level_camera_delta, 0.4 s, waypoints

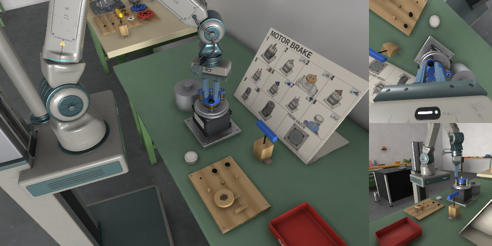R 42 543 682, -1 100 -1, -91 0 40, 21. Base. Camera 737, -6 70 72, 100 8 0

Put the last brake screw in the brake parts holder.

R500512502500510499500 B500500500
